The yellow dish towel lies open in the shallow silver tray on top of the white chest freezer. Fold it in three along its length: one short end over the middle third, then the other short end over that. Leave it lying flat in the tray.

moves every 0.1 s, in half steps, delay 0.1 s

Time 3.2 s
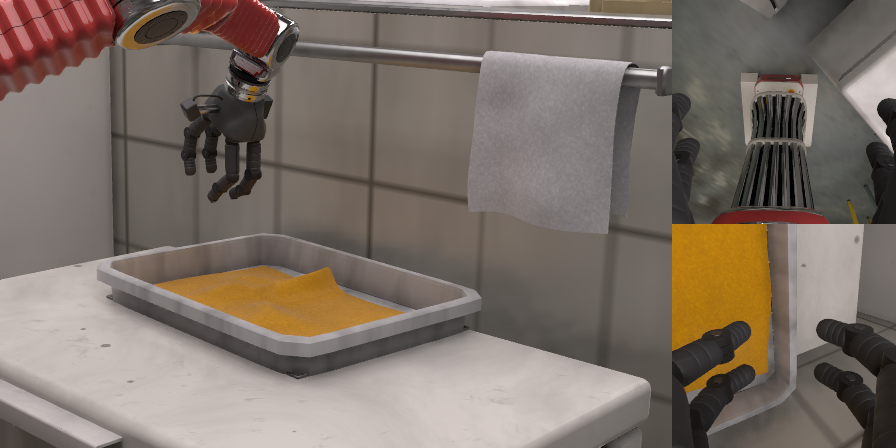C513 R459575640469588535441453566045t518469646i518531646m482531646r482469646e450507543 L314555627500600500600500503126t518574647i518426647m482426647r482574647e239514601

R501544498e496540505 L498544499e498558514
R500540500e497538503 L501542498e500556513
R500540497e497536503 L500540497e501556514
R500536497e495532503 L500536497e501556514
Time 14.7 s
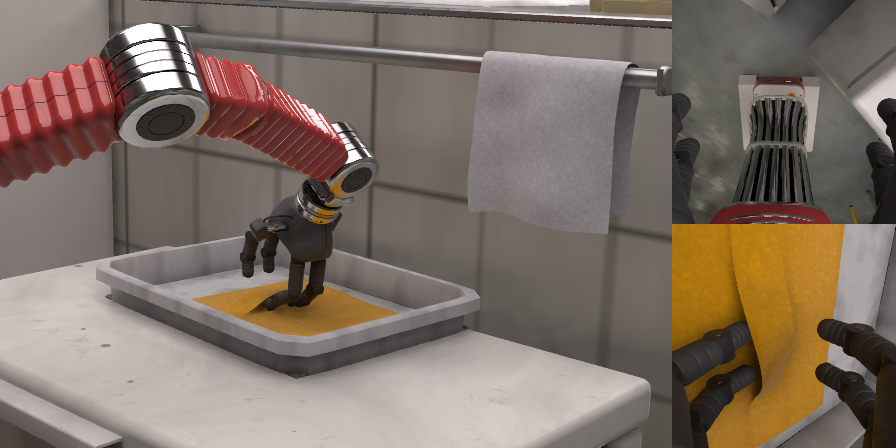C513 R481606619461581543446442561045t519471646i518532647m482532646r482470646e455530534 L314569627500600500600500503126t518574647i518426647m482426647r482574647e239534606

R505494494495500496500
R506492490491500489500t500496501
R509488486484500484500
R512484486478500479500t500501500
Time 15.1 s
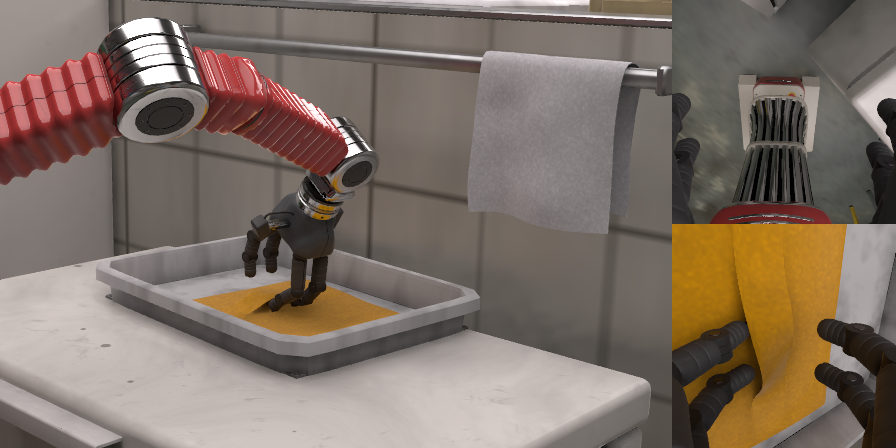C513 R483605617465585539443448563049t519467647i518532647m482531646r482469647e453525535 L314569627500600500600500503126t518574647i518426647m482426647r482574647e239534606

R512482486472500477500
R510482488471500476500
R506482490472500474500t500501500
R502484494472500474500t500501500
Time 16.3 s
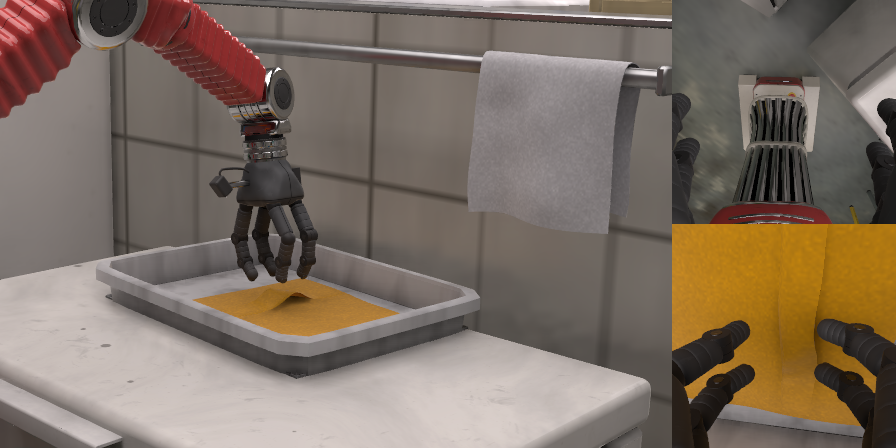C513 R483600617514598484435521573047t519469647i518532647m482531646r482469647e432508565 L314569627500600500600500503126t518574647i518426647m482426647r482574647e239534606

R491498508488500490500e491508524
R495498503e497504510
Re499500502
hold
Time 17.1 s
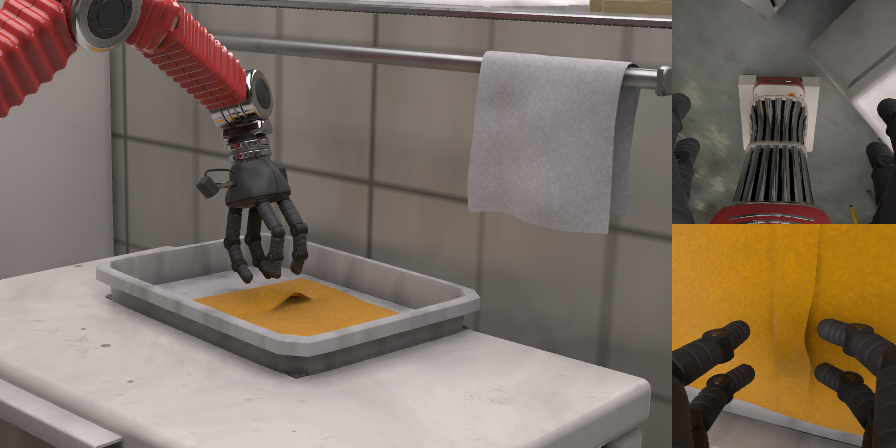C513 R481602618520595477436531571047t519469647i518532647m482531646r482469647e433509566 L314569627500600500600500503126t518574647i518426647m482426647r482574647e239534606

R497530487e520516488
R500518497e515514494
R503506497e514510493
R508496491e510504488
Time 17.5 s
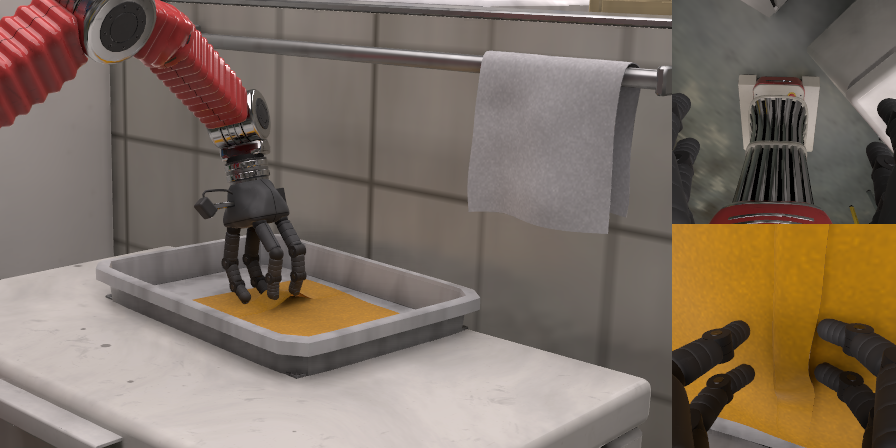C513 R481607616520595477436531571047t519469647i518531647m482531646r482469647e436512564 L314569627500600500600500503126t518574647i518426647m482426647r482574647e239534606

R511492483e509500486
R515490479e507498485
R518486479e507496482
R518486479
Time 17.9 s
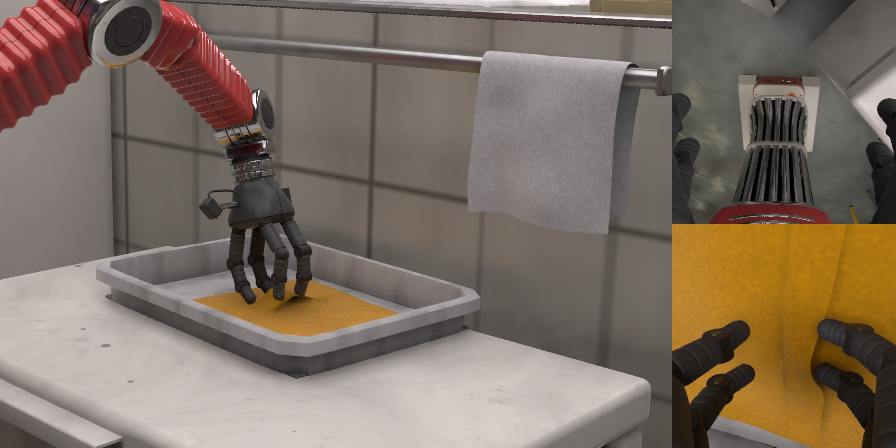C513 R484606612520595477436530571047t519469647i518532647m482531646r482469647e438512561 L314569627500600500600500503126t518574647i518426647m482426647r482574647e239534606

R519484477
R521486475
R521484475
R523484472
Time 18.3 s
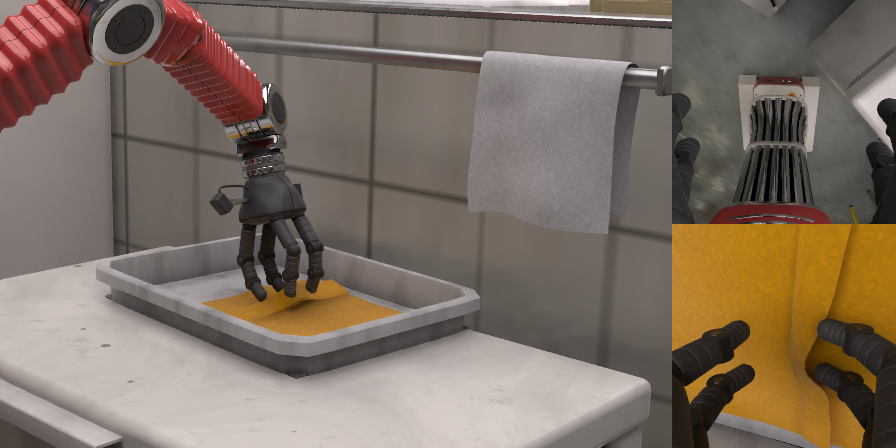C513 R488603608520595477436530571047t519469647i518532647m482531646r482469647e439511557 L314569627500600500600500503126t518574647i518426647m482426647r482574647e239534606

R524482471
R528484466i500499500
R533486460
R540486458494500495500
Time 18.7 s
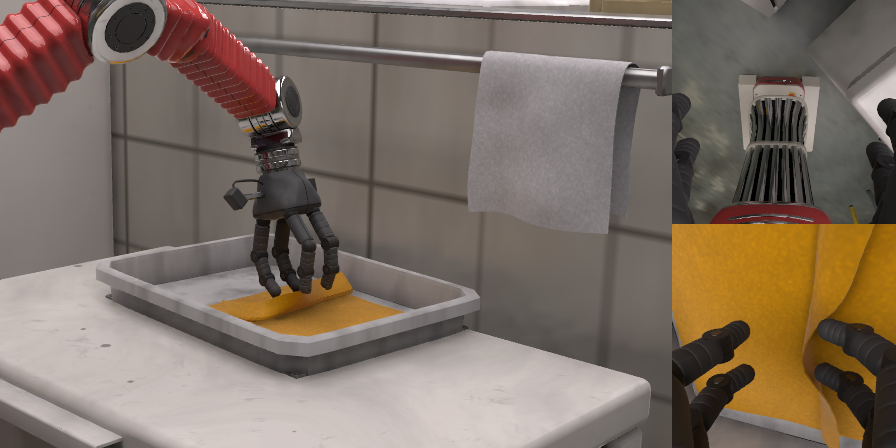C513 R493600602520595478436530571046t519469647i518531647m482531646r482469647e441510551 L314569627500600500600500503126t518574647i518426647m482426647r482574647e239534606

R550484456486500488500
R553482456483500483500
R552484457483500483500
R540486468488500490500
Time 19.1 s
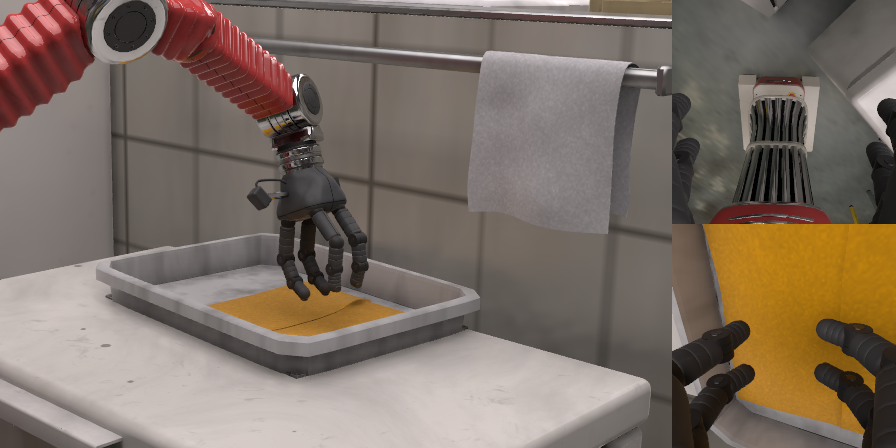C513 R504597592528591469439542568046t519469647i518531647m482531646r482469647e440510552 L314569627500600500600500503126t518574647i518426647m482426647r482574647e239534606

R517494486494500495500
hold
R498496499
hold
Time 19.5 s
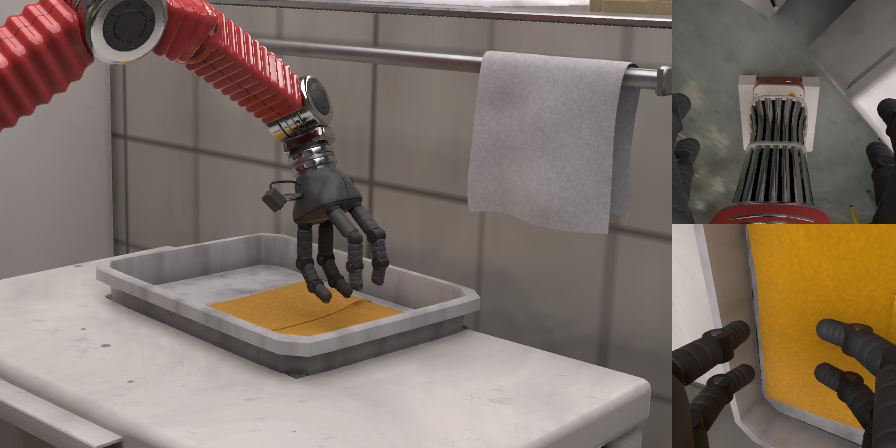C513 R508597590531588465441547566046t519469647i518531647m482531646r482469647e440510553 L314569627500600500600500503126t518574647i518426647m482426647r482574647e239534606

R509518495
R519546493
R518554491
R509536495
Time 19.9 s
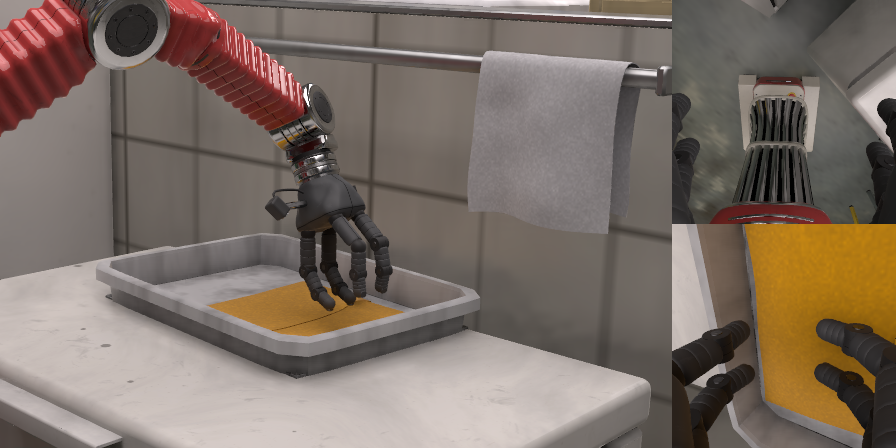C513 R510603589531588465441547566046t519469647i518531647m482531646r482469647e443515555 L314569627500600500600500503126t518574647i518426647m482426647r482574647e239534606

R500516497
R498508499
R501506498
hold
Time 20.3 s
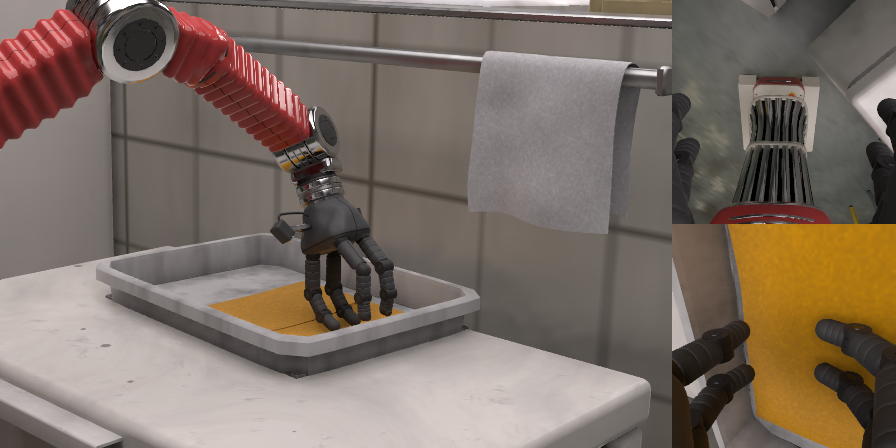C513 R511607589531588465441547566044t519469647i518529646m482530646r482469647e443516555 L314569627500600500600500503126t518574647i518426647m482426647r482574647e239534606

R508502491i500502501m500501501
R517502480i500503501
R523502472
R523502470i500504501m500502501
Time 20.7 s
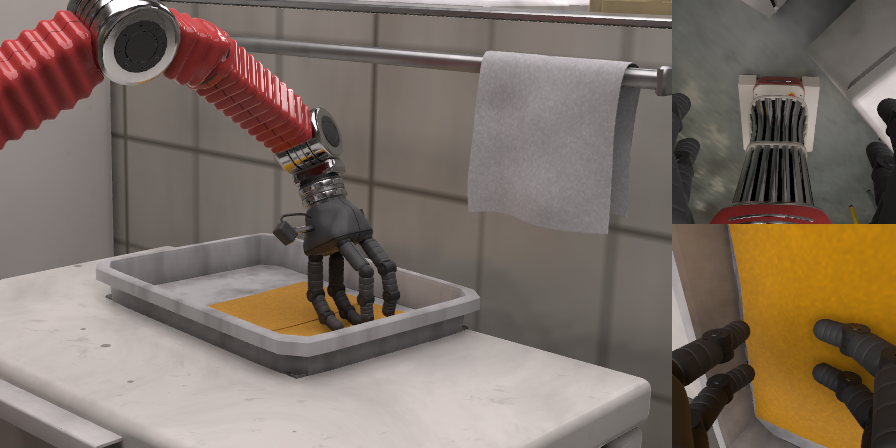C513 R513607586531589466441547566044t519469647i518529646m482530646r482469647e444516553 L314569627500600500600500503126t518574647i518426647m482426647r482574647e239534606

R516502477
R509504486m500502501
Ri500504501m500502501
R501504496m500503501
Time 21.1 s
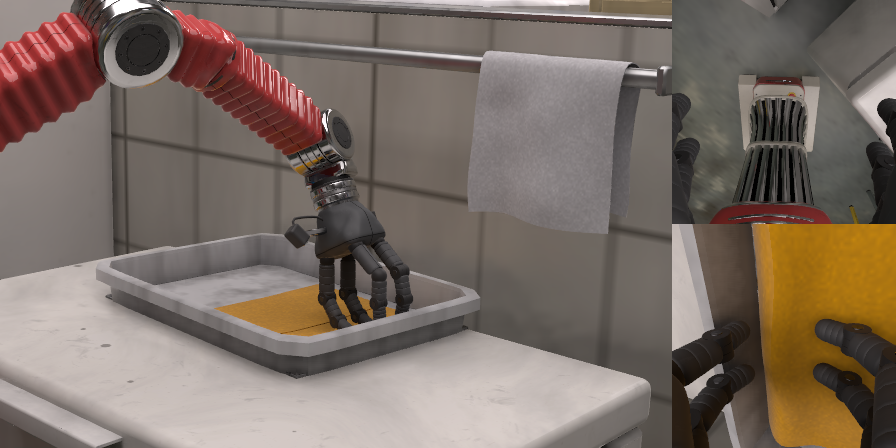C513 R515607583531589466441546566045t519469647i518530647m482530647r482469647e445517552 L314569627500600500600500503126t518574647i518426647m482426647r482574647e239534606

hold
Rt500503500i500499500m500498500r500503500
R502506494t500506500i500495500m500495500r500505500
R504506493m500495500r500505500
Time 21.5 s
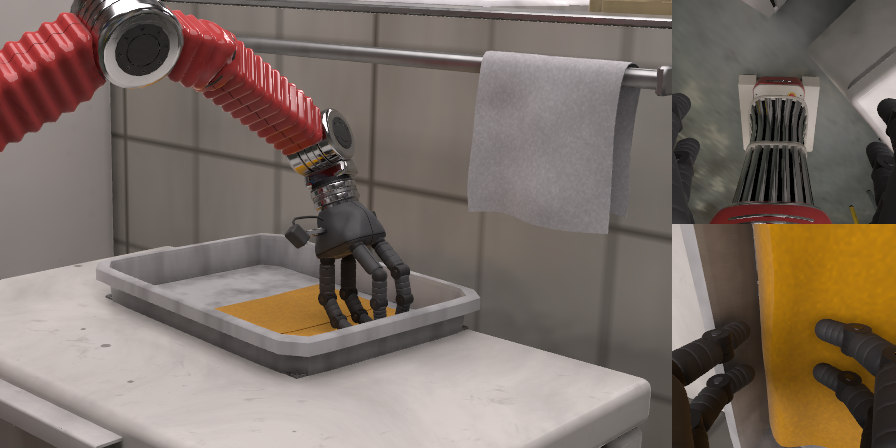C513 R515607583531589466441546566043t519470647i518529646m482529647r482470647e445517552 L314569627500600500600500503126t518574647i518426647m482426647r482574647e239534606

R505506491t500506500i500496500m500495500r500505500
R505504491t500506500i500496501m500495501r500505500
R505504491t500506500i500496501m500496501r500505500
R506504492t500506500i500496501m500496501r500505500
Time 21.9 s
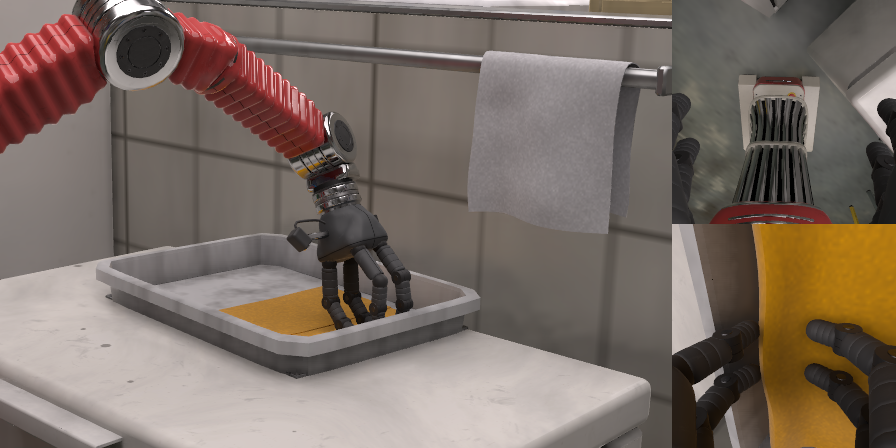C513 R516608582531589466441547566028t519478647i518522646m482522647r482476647e446517551 L314569627500600500600500503126t518574647i518426647m482426647r482574647e239534606

R504504493t500506500i500495500m500494500r500505500
R504504493t500506500i500495500m500494500r500505500
R505504491t500506500i500495500m500494500r500505500
R506504492t500506500i500495500m500494500r500505500
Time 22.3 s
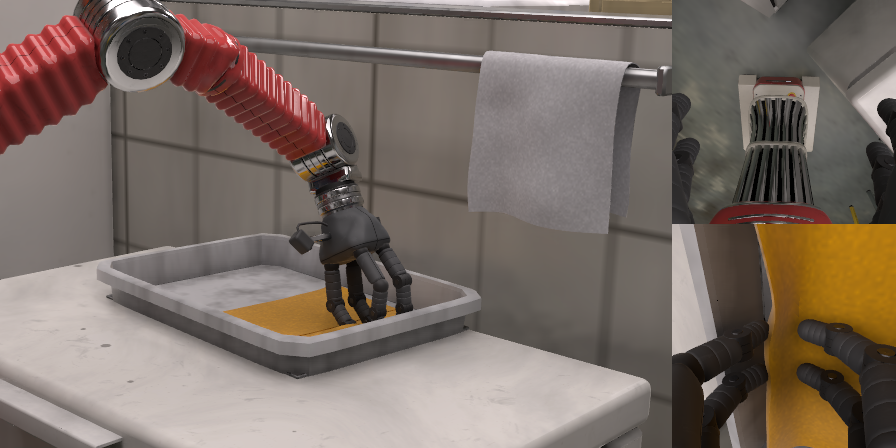C513 R517608582532588465441547566015t519485647i518516647m482516647r482482647e446518551 L314569627500600500600500503126t518574647i518426647m482426647r482574647e239534606

R505504494t500506500i500495500m500494500r500505500
R504506493t500506499i500495500m500493499r500501500
R504504493t500506499i500495500m500494499
R504504493t500506500i500496501m500494500
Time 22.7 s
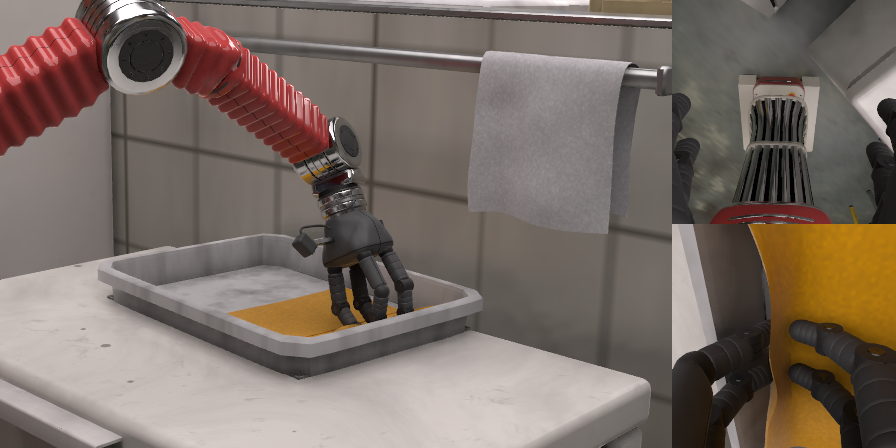C513 R518609581532588465441547566003t519491647i518511646m482509647r482486647e446518551 L314569627500600500600500503126t518574647i518426647m482426647r482574647e239534606

Ri500495500
Rt500501499i500495500m500495500
Rt500504498i500497499m500495499r500501500
Rt500516493i500484493m500485492r500515494
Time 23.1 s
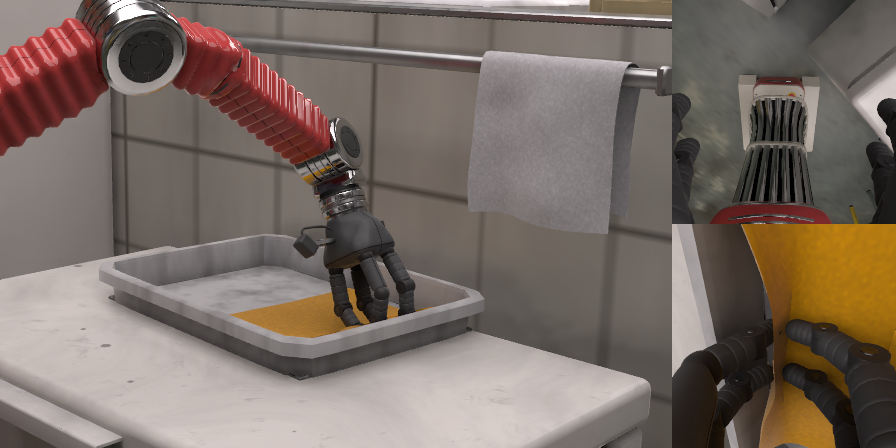C513 R518609580531588465441547566002t519491648i518508647m482505647r482485647e447519551 L314569627500600500600500503126t518574647i518426647m482426647r482574647e239534606

Rt500525488i500474485m500474484r500527487
R500500497497500497500t500529483i500467478m500469477r500533481
R496496502488500490500m500469478r500531482
R494492508480500480500
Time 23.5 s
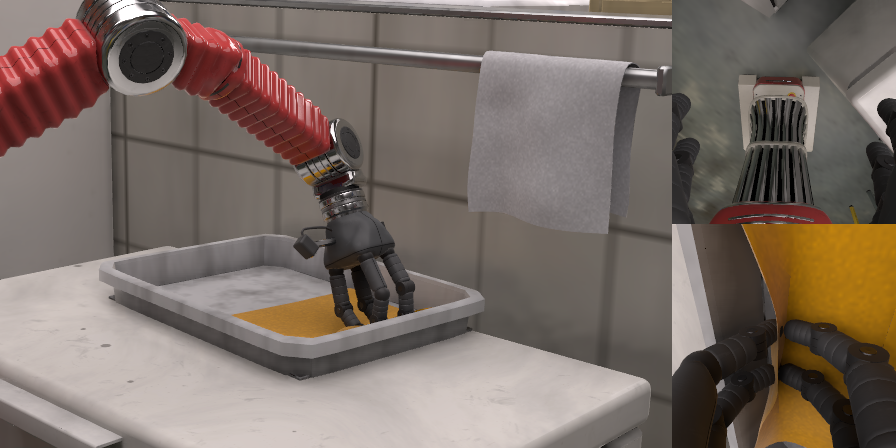C513 R518609580533587463442549565000t519492648i518508647m482503646r482488645e445518553 L314569627500600500600500503126t518574647i518426647m482426647r482574647e239534606

R491486511475500477500i500467479
R489484509474500475500
R488486511474500475500m500470479
R487488513472500474500e468516567
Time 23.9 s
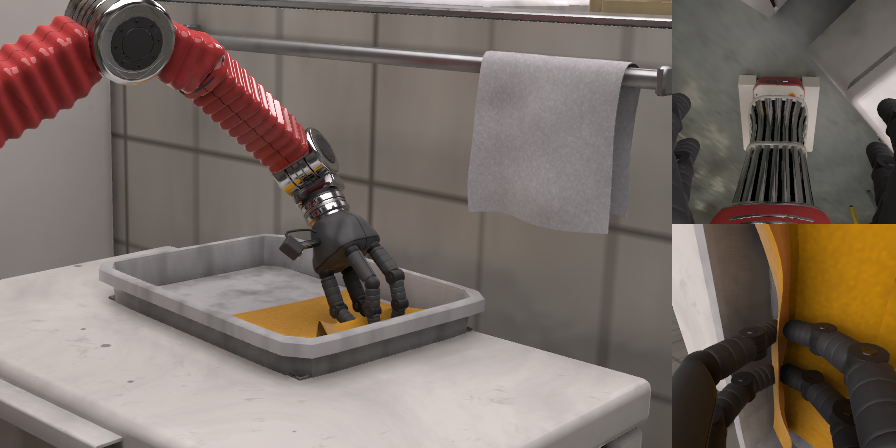C513 R517606582546572449452569554000t518492648i518508646m482502646r482488645e438518567 L314569627500600500600500503126t518574647i518426647m482426647r482574647e239534606

R483488517474502475500e475522555
R480486520475500479500e484522541
R478482523483500486500e492514522
R474482525491500492500e499506507
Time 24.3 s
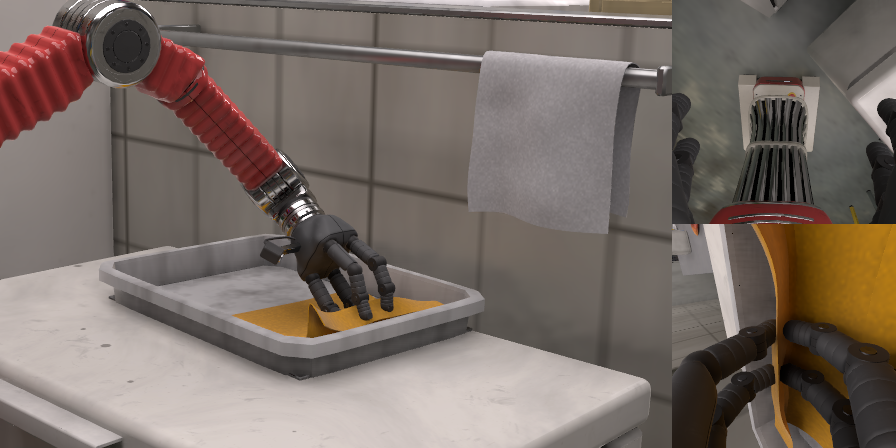C513 R513604586557553437464585539000t518492648i518507646m482503646r482488645e435522576 L314569627500600500600500503126t518574647i518426647m482426647r482574647e239534606

R471484528e503502500
R470486532e504502495
R469490534e506508500
R466492537e503508503
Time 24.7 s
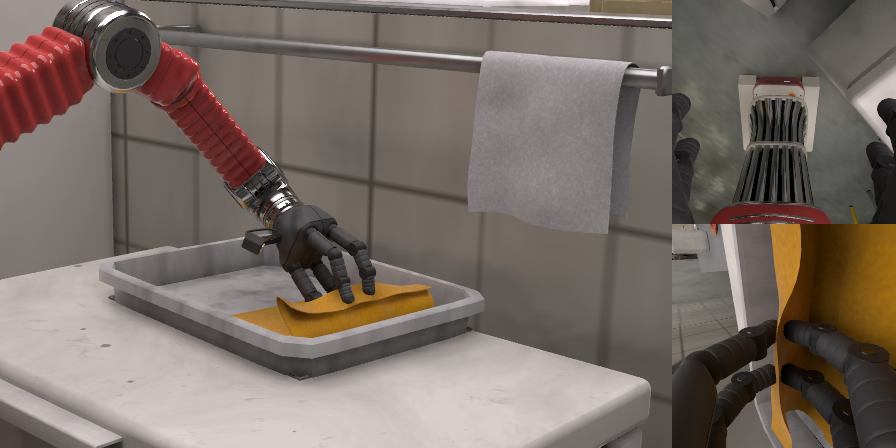C513 R507601592558550436466586537000t518492648i518507646m482503646r482488645e435522576 L314569627500600500600500503126t518574647i518426647m482426647r482574647e239534606

R465496536505502504500
R466500534511500509500
R468504535517500514500
R470508532521500518500
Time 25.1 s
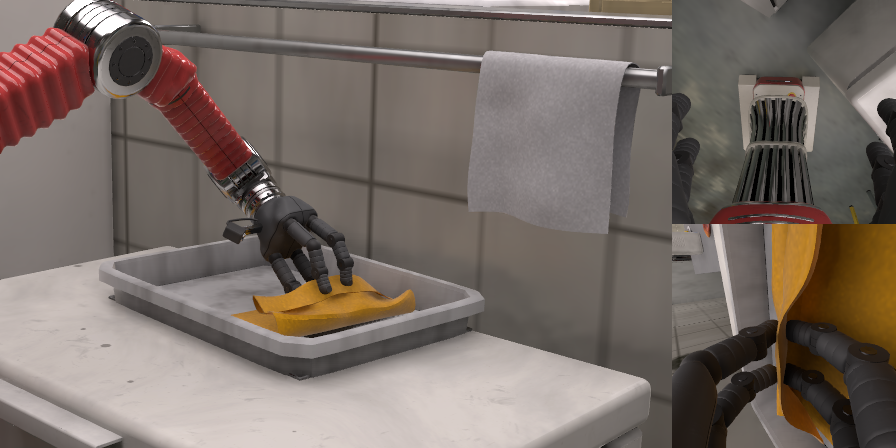C513 R500601600556556438463583541000t518492648i518508646m482503646r482488645e435522576 L314569627500600500600500503126t518574647i518426647m482426647r482574647e239534606

R474514528523500522500
R478516523525500523500
R480514520525500521500
R483508517521500518500
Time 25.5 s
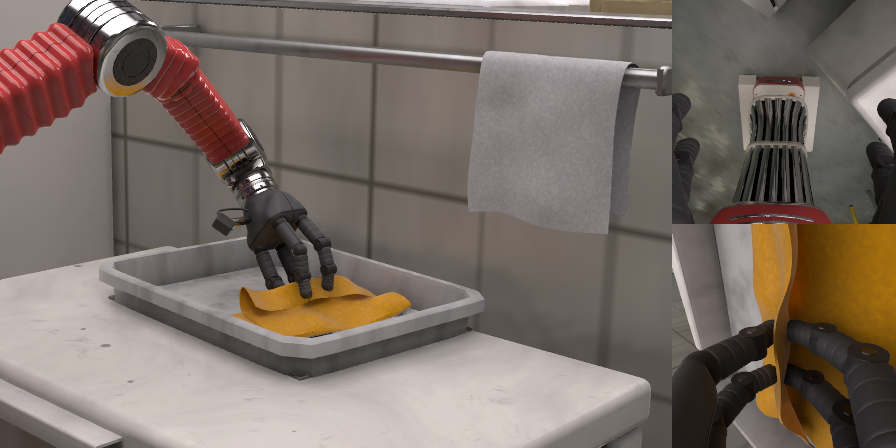C513 R494605607546573449451568554000t518492648i518508646m482503646r482488645e438521570 L314569627500600500600500503126t518574647i518426647m482426647r482574647e239534606

R486504514517500514500
R489502509511500509500
R493500505506500505500
hold
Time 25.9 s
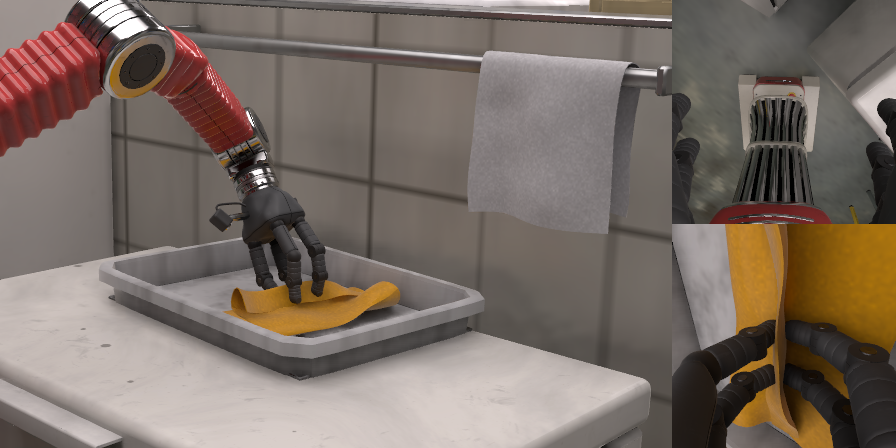C513 R491606610539582457446558561000t518492648i518508646m482503646r482488645e440521567 L314569627500600500600500503126t518574647i518426647m482426647r482574647e239534606

hold
hold
hold
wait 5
R501498498500506500500
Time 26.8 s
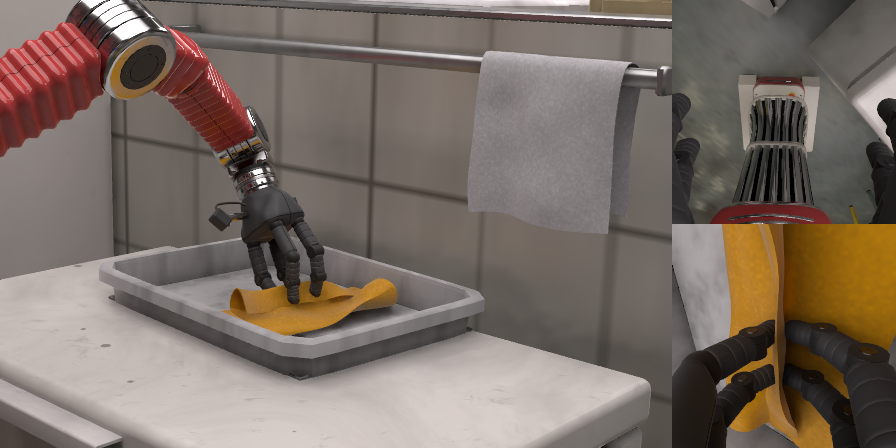C513 R491606610538582458445557561000t518492648i518508646m482503646r482488645e441521567 L314569627500600500600500503126t518574647i518426647m482426647r482574647e239534606

R501498498500514500500
R501498498500516500500
R500496500500516500500
hold
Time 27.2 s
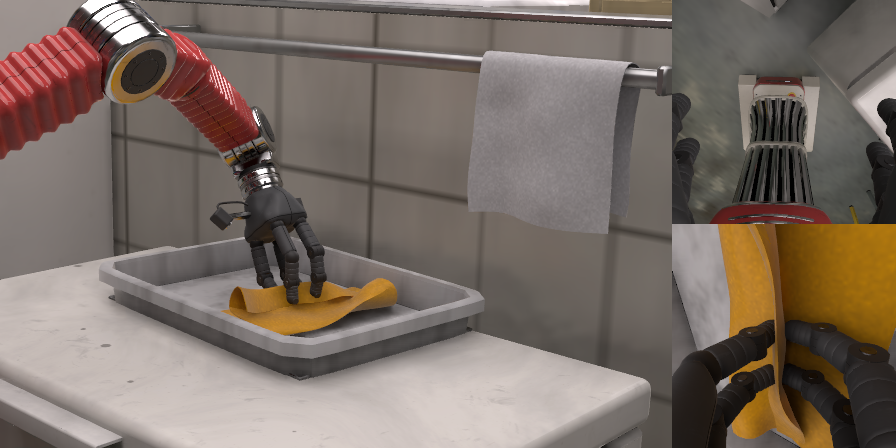C513 R491606610534582454452557567000t518492648i518508646m482503646r482488645e440523570 L314569627500600500600500503126t518574647i518426647m482426647r482574647e239534606

hold
R500498497
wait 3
Rt500525486i500471482m500473482r500527485
Rt500508494i500488493m500492493r500512494
Rt500486498i500513499m500517500r500490500
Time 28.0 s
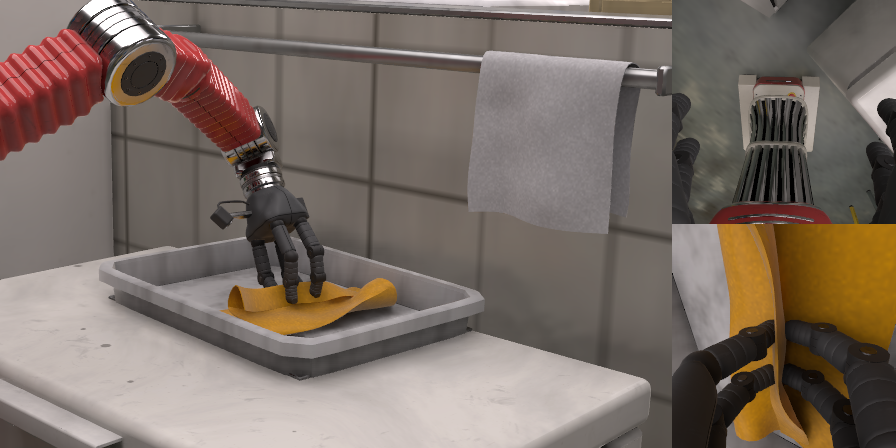C513 R491606610533582453453557567000t518492648i518508646m482503646r482488645e440523570 L314569627500600500600500503126t518574647i518426647m482426647r482574647e239534606

Rt500478499i500523501m500527501r500481502
Rt500476500i500527501m500529501r500477502
Rt500487500i500516501m500518500r500486501
Rt500496500m500507500r500495500
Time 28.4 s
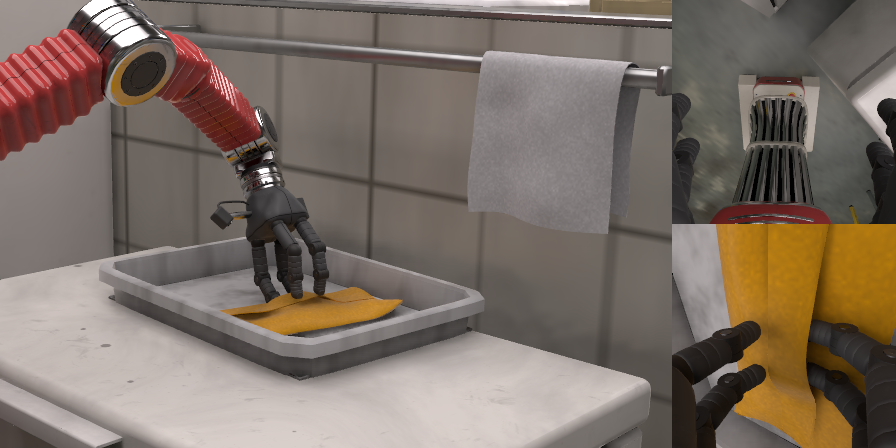C513 R491606610533582453453557567041t518470647i518527646m482527646r482471647e440523570 L314569627500600500600500503126t518574647i518426647m482426647r482574647e239534606

Ri500504501m500504501
Rt500501500i500504501m500504501
R500498500i500505501
R499496502503500503500m500505501
R495492506509500508500i500505501
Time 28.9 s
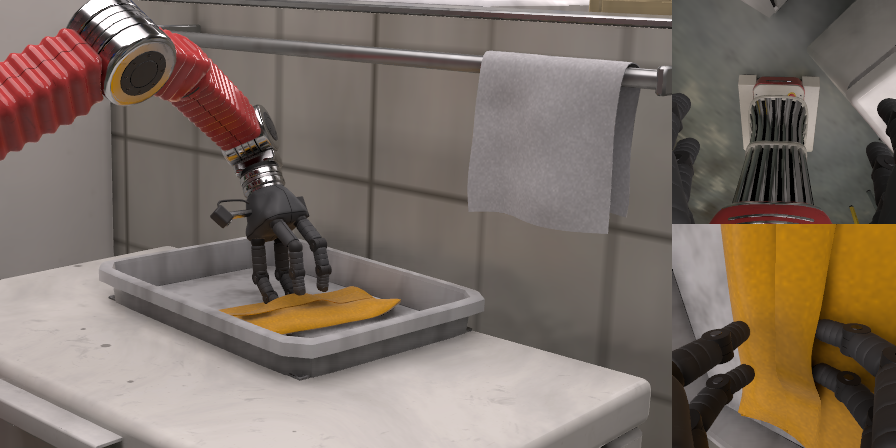C513 R491606610533582454453557567045t518469647i518529646m482530646r482469646e440523570 L314569627500600500600500503126t518574647i518426647m482426647r482574647e239534606

R491488511517500511500i500505501m500504501
R490486512523500516500i500502500
R490482512527500520500i500498500m500499500
R493482512532500521500m500497500
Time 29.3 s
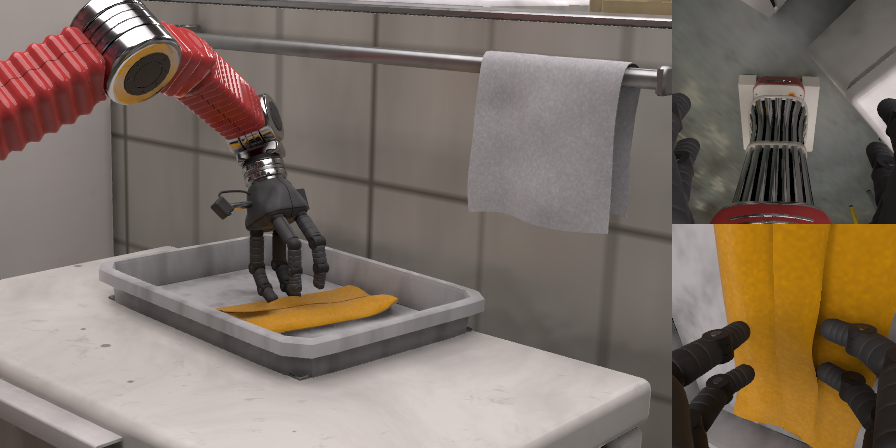C513 R489604613524590465448543574049t518469647i518534647m482534647r482469646e444522562 L314569627500600500600500503126t518574647i518426647m482426647r482574647e239534606

R495482509532500521500
R496482502532500521500
R501486496532500521500
R506488490530500523500
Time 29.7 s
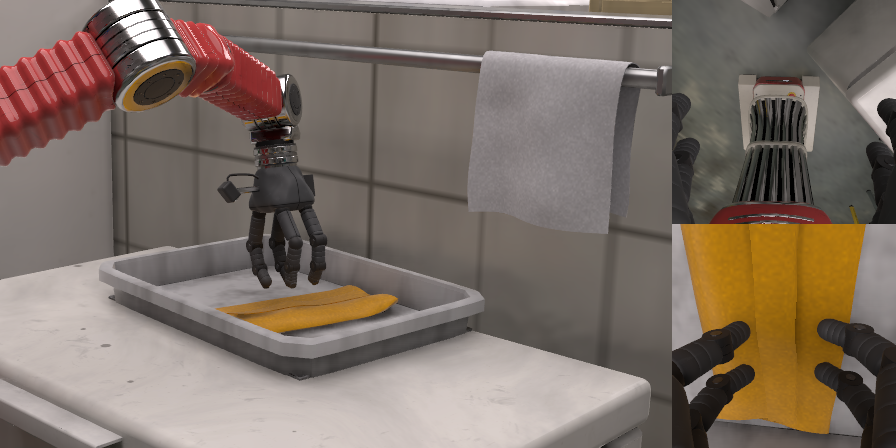C513 R487601616510599487443516581047t518469647i518531647m482531647r482469646e451524548 L314569627500600500600500503126t518574647i518426647m482426647r482574647e239534606

R510490485529500522500
R511494483529500522500
R511496481529500519500
R511498481523500516500
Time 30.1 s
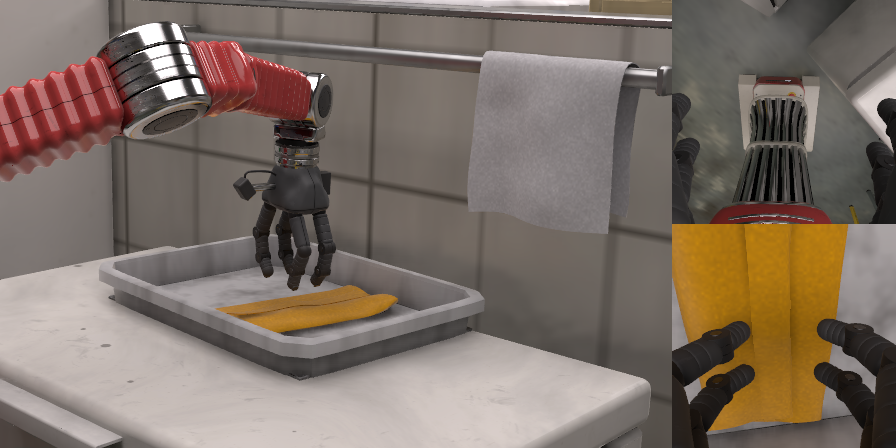C513 R489600613494599509443489581046t518469647i518531647m482531647r482469646e456532534 L314569627500600500600500503126t518574647i518426647m482426647r482574647e239534606

R510498482520500514500
R511500483518500513500
R510498485515500510500
R506498490508500506500
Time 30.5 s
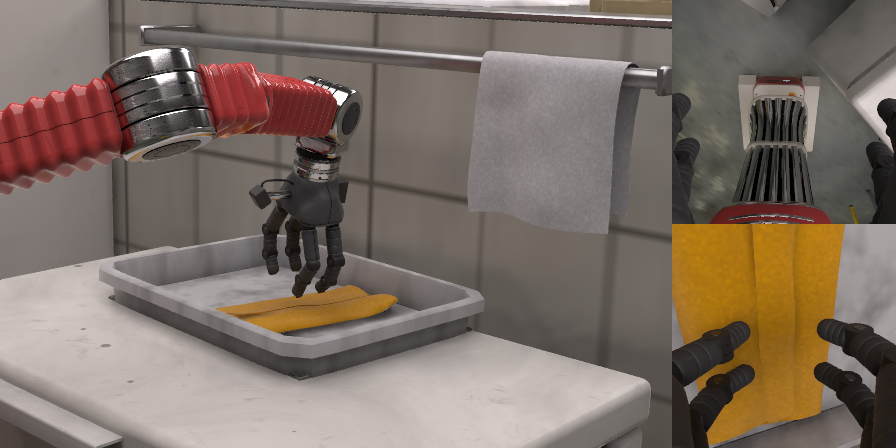C513 R491600610484596524445471578046t518469647i518531647m482531647r482469646e457535527 L314569627500600500600500503126t518574647i518426647m482426647r482574647e239534606

hold
hold
hold
R495512506
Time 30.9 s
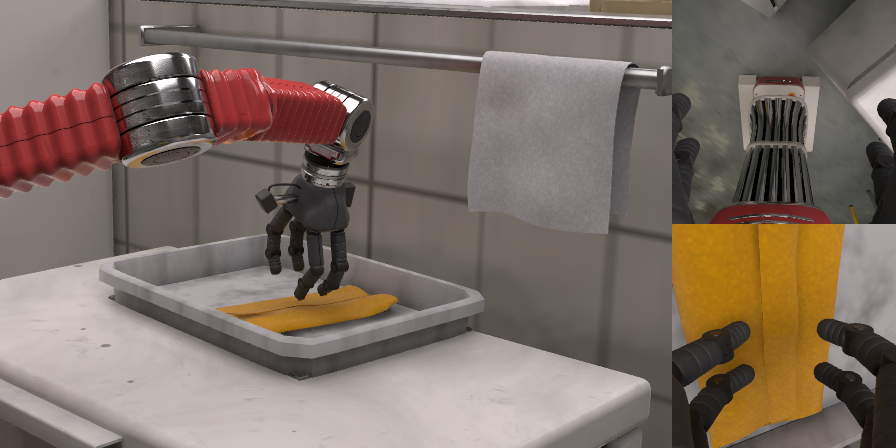C513 R491600610482595526445469578046t518469647i518531647m482531647r482469646e457535526 L314569627500600500600500503126t518574647i518426647m482426647r482574647e239534606

R490528512
R491532511
R497524503
R500510500
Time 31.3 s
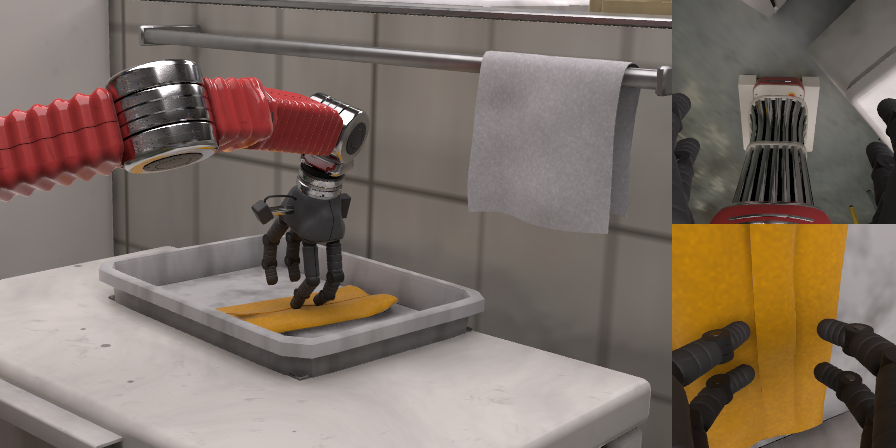C513 R490606612482595525446469578046t518469647i518531647m482531647r482469646e458537528 L314569627500600500600500503126t518574647i518426647m482426647r482574647e239534606

R499502502
R492500509e502510501
R487496515
R485492521
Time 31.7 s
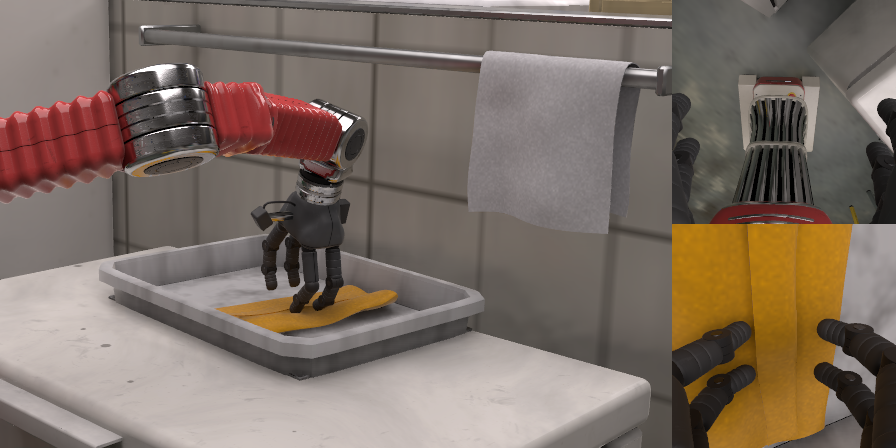C513 R489606613482595525445469578046t518470646i518531647m482531647r482469646e458539528 L314569627500600500600500503126t518574647i518426647m482426647r482574647e239534606

R484488523
R485486521
R484484523
R484484523
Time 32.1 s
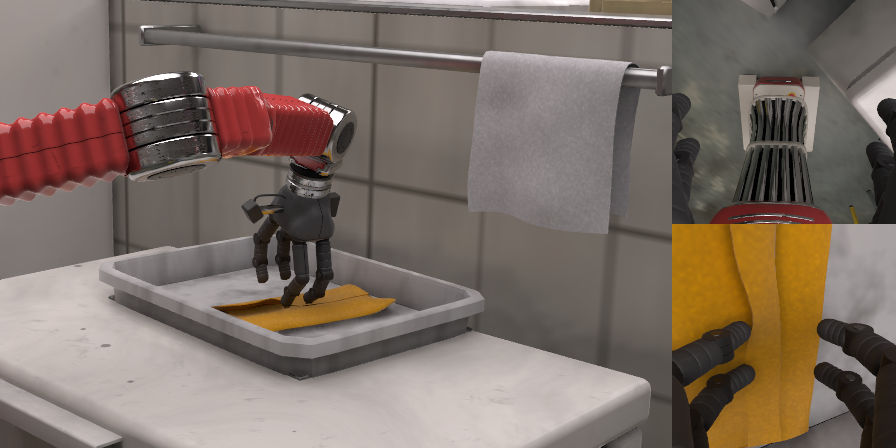C513 R486604618482595525445469578046t518469646i518531647m482531647r482469646e459540531 L314569627500600500600500503126t518574647i518426647m482426647r482574647e239534606

R482484524
R480484527
R477484530
R473484535
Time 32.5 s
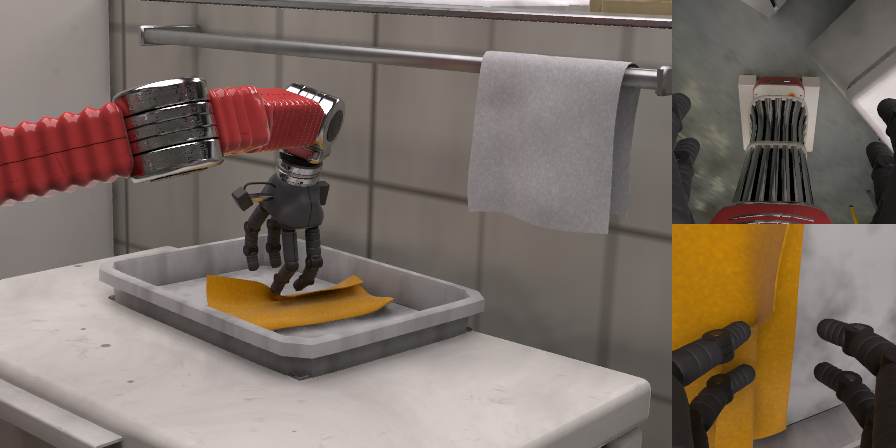C513 R482601624482595525445469578046t518469646i518531647m482531647r482469646e459541534 L314569627500600500600500503126t518574647i518426647m482426647r482574647e239534606

R474486538
R481490526e499504517
hold
hold
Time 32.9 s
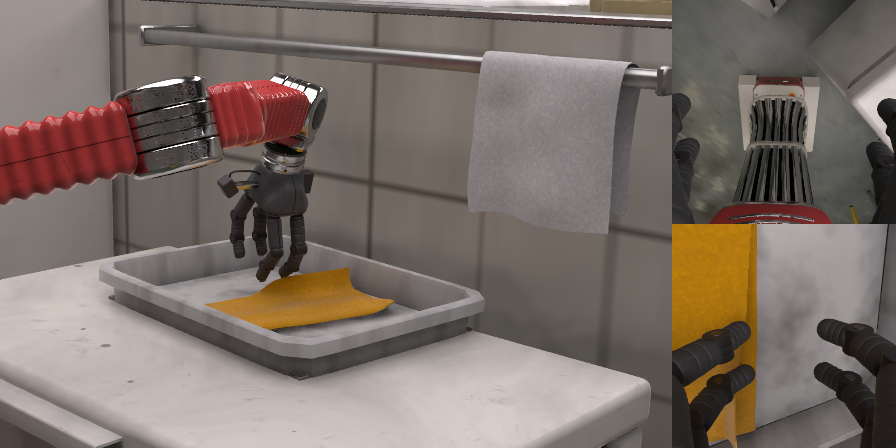C513 R477600630482595525445469578046t518469646i518531647m482531647r482469646e458541538 L314569627500600500600500503126t518574647i518426647m482426647r482574647e239534606

hold
hold
R483458489494500495500
R468418479485500490500
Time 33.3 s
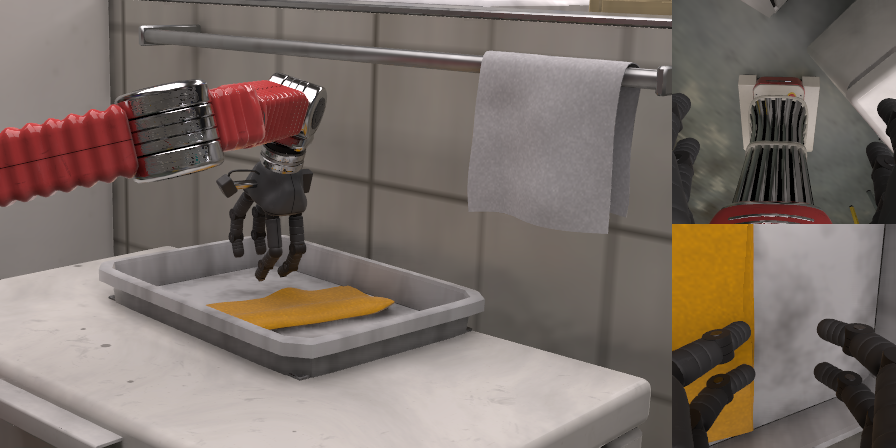C513 R477599630482595525445469578046t518469646i518531647m482531647r482469646e458540538 L314569627500600500600500503126t518574647i518426647m482426647r482574647e239534606

R458394472482500487500
R458404472482500487500
R461404472483500489500
R461402472483500489500
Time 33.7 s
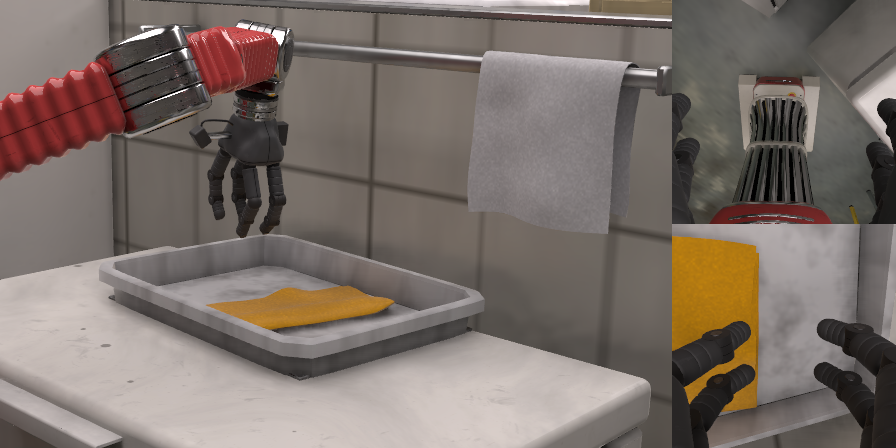C513 R469579624491599513443484581046t518469646i518531647m482531647r482469646e452523537 L314569627500600500600500503126t518574647i518426647m482426647r482574647e239534606

R459400471482500487500
R461410475482500490500e463442510
R476444485488500495500
R492478494
